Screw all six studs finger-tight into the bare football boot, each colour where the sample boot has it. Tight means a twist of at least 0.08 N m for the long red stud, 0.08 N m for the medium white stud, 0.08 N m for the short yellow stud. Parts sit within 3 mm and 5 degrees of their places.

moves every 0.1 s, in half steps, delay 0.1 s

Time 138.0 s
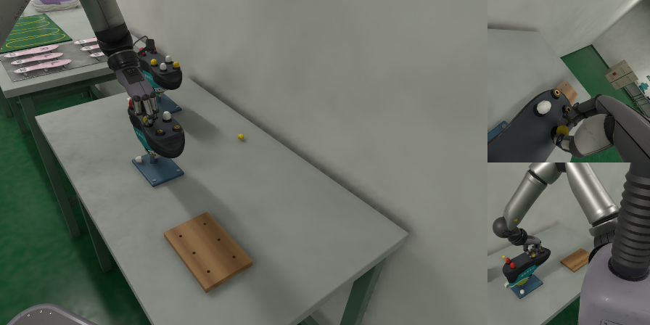C537 R444612435501600500540500408010t512527604i519548604m506550605r491536547e431518403

R494502501500646500500t502517495m499489495e555548487
R494502503500644500500e584566448
R496502503500644502500e601582414
R496502503500644502500e598588388
R498502502500646502500e576578379
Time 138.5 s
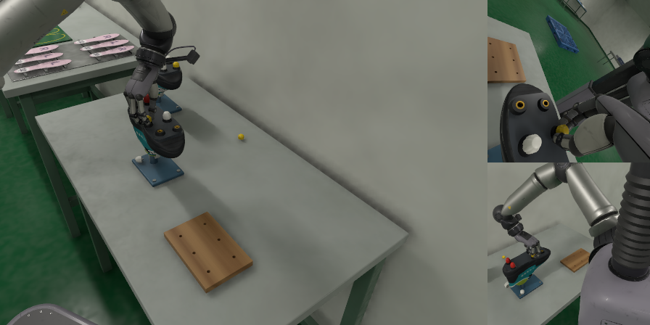C537 R444612435500600500427500431010t513528605i519549605m505551605r491536547e448532391

R498502502500646500500e555570367
R498502502500646500500e537570360
R498502502500642502500e524586349
R500502502500628502500e513610359
R498504502500610502500
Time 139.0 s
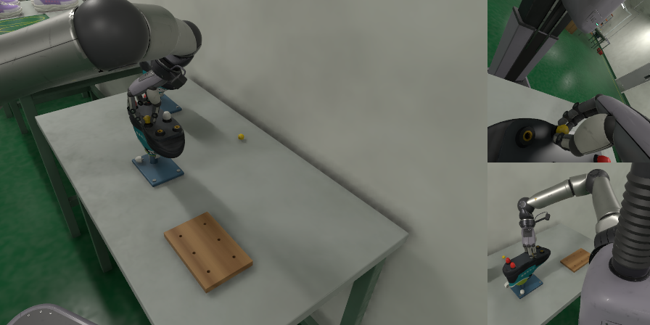C537 R444612435500600500405500532010t512528605i519549605m505551605r491536547e456550360

R497504505502600502500e487670403
R497504506502610502500e469674419
R501502504502624500500t501513496i500496499m499490496
R503500504500604500500t500506499i500499500m500497499
R501496504502562500500t500500499i500501500m500501500
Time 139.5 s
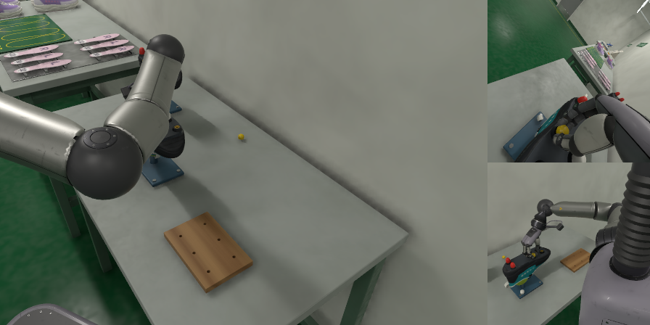C537 R445612435500600500460500592010t512527605i520549605m505551605r491536547e450581342

R502498502500486500500t500499500i500503500m500503500
R500500502500420500500t500498500i500504500m500503500e531424532
R500498502500376500500t500497500i500504500m500504500
R499498504500360502500t500494500i500507500m500506500r500499503e539340598
R499496504500358502500t500496500m500504500r500499504
